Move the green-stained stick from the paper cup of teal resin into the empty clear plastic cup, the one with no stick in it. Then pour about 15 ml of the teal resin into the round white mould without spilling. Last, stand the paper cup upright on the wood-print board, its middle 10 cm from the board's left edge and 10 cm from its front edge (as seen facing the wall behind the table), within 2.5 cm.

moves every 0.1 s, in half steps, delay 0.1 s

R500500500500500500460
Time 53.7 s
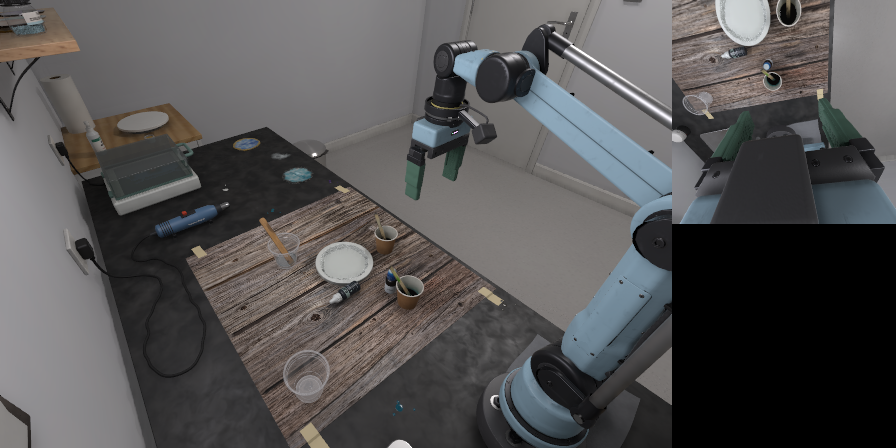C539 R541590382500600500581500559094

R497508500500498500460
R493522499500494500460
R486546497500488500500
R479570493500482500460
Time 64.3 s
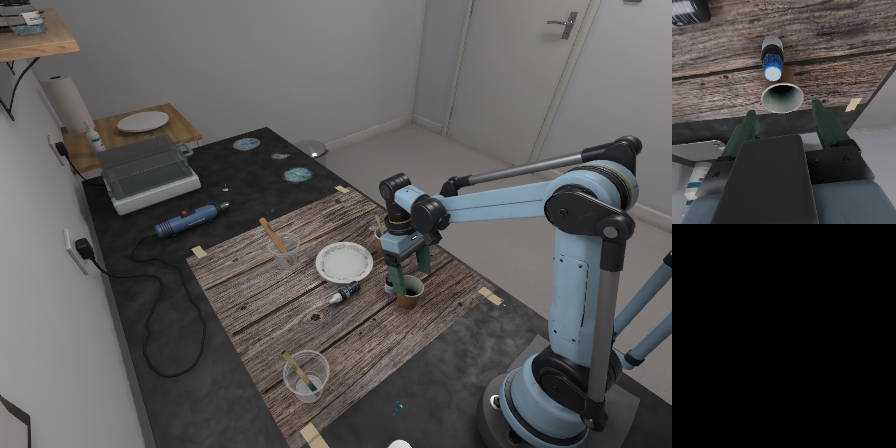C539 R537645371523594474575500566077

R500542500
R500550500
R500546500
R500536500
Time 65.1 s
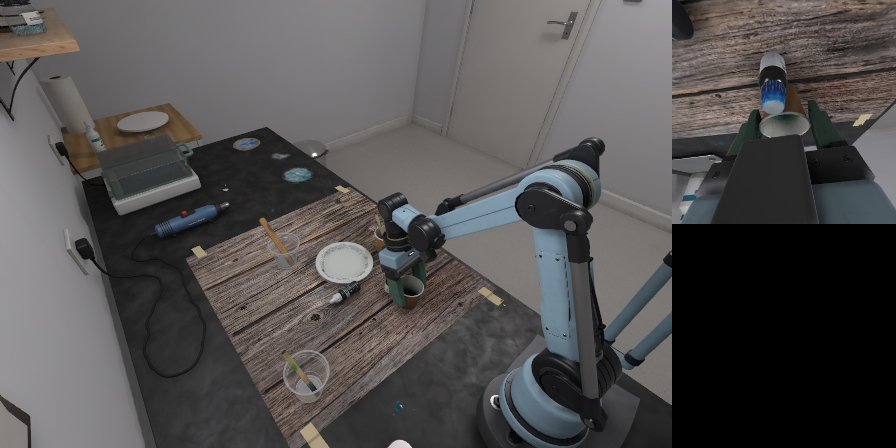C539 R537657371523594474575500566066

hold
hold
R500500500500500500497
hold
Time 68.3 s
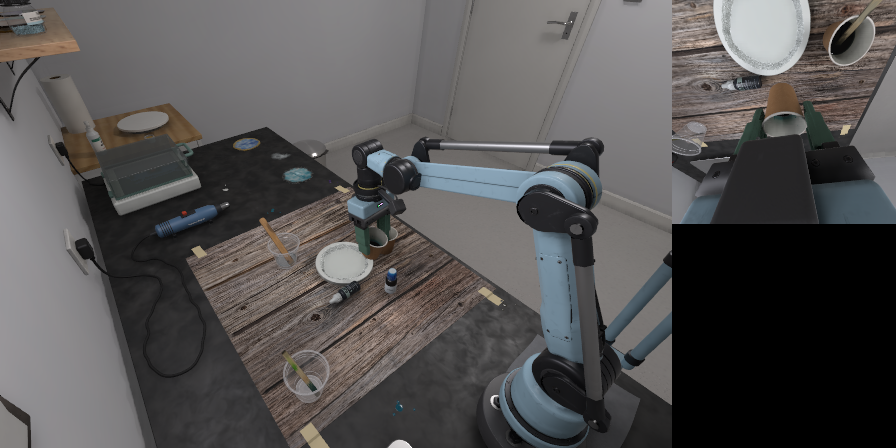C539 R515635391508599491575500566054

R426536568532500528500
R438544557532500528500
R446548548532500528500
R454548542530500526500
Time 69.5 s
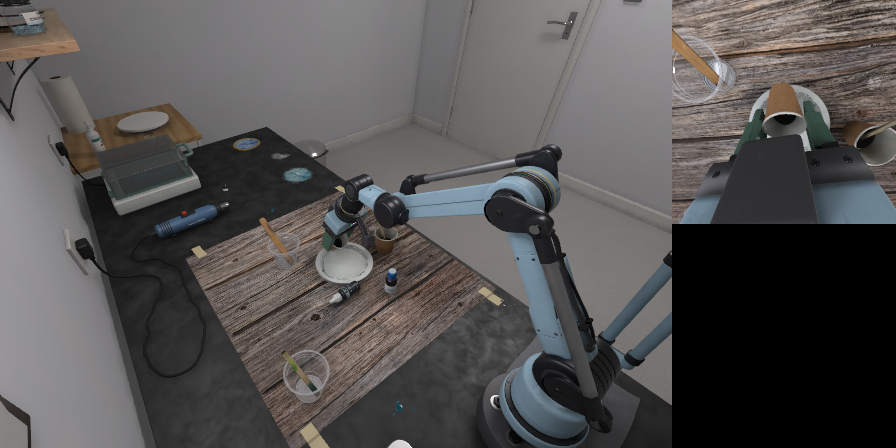C539 R494650410476593528575500566054

R504502493513500512500
R504504496520500519500
R501504499524500521500
R500504500526500522500
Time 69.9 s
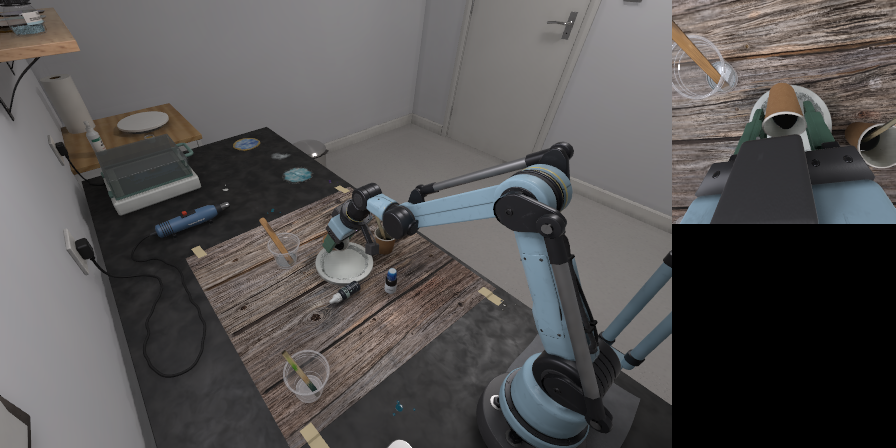C539 R494651409468587536575500566054

R501502499527500523500
R503498497526500522500
R503494497522500521500
R501492499519500518500
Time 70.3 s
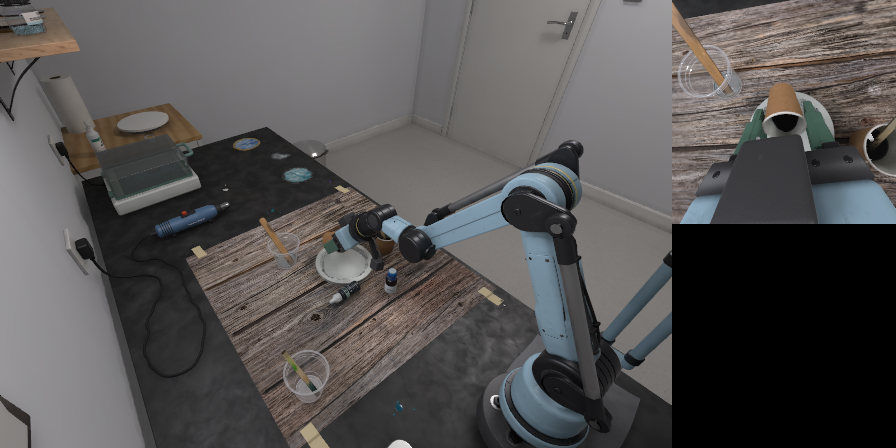C539 R495651409456574550575500566054

R501492499519500515500
R501494499517500514500
R500496497514500514500
R501496499512500511500
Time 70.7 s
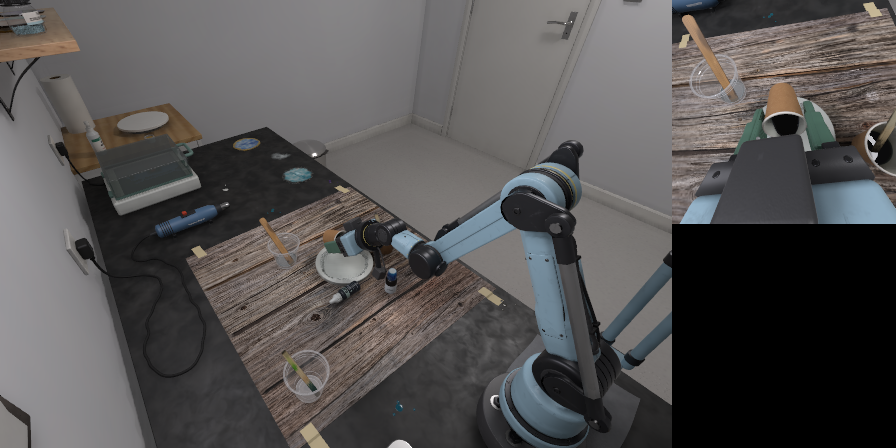C539 R495649409449563558575500566054

R501496499509500508500
R501496499506500506500
R500498500504500504500
hold
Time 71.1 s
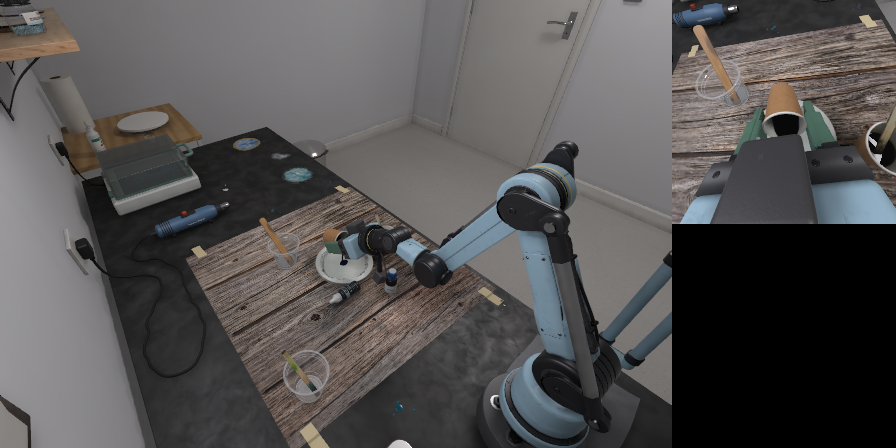C539 R495649409446557562575500566054

hold
hold
hold
hold
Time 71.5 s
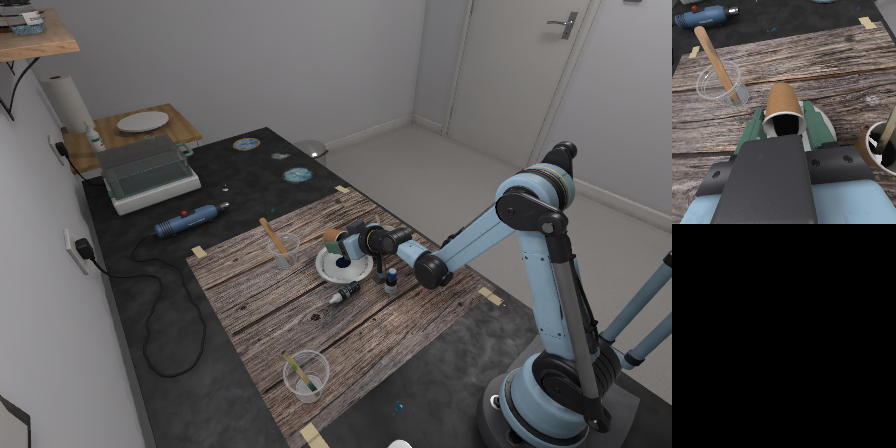C539 R495649409445556562575500566054

hold
hold
hold
hold
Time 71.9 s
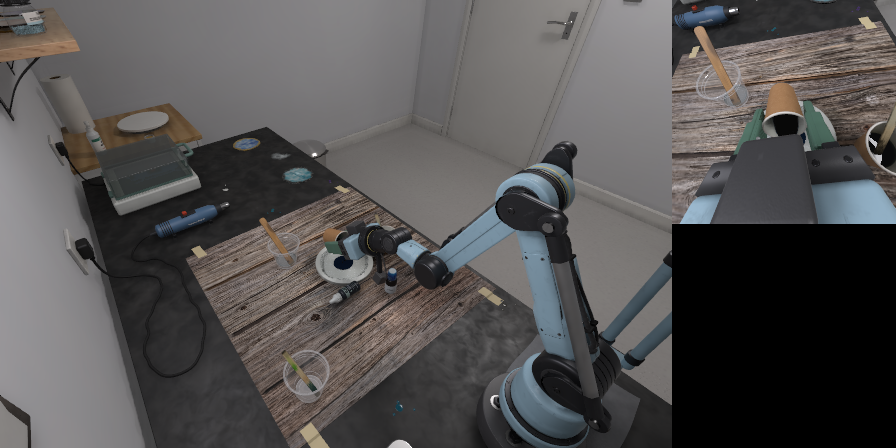C539 R495649409446556562575500566054

hold
hold
hold
R500500500501500501500
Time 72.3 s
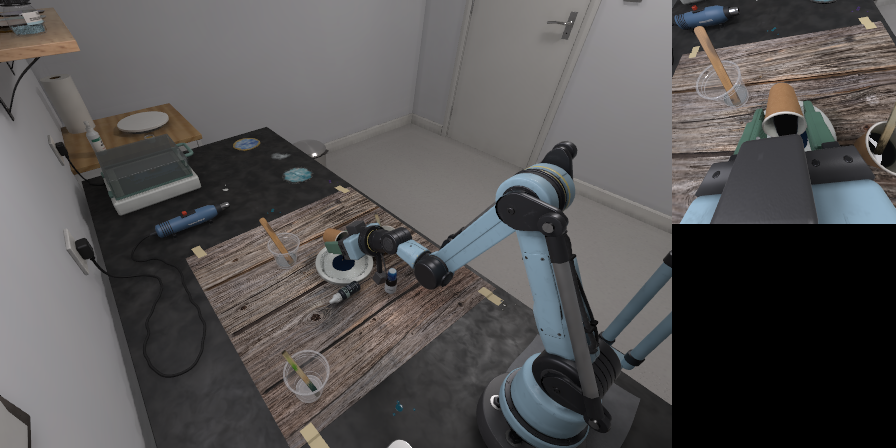C539 R495649409446556562575500566054

hold
hold
hold
hold
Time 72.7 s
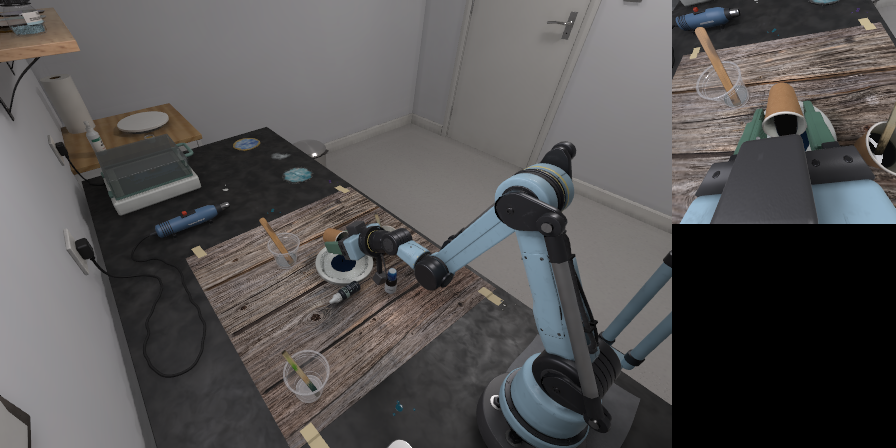C539 R495649409445556562575500566054

hold
hold
hold
hold
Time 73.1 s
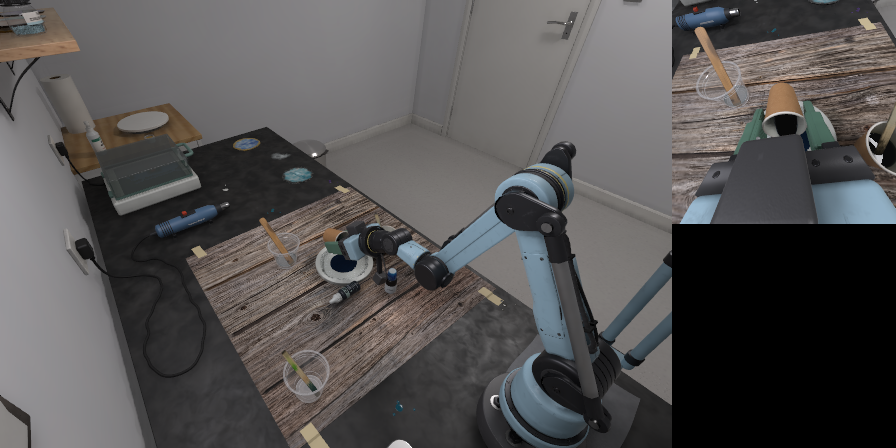C539 R495649409445556562575500566054

R500500500499500499500
R500500500493500493500
R499502501487500488500
R497506503478500479500
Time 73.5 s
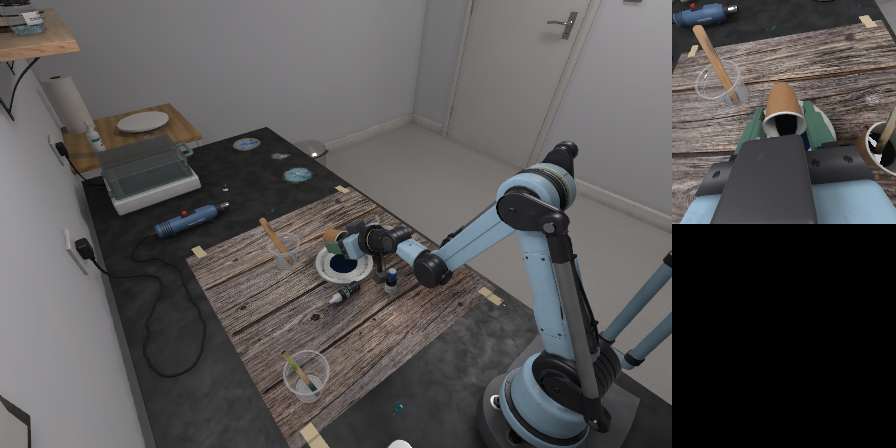C539 R495649409447559561575500566054

R497508503473500477500
R497506503468500472500
R499504501468500472500
R500500500468500472500
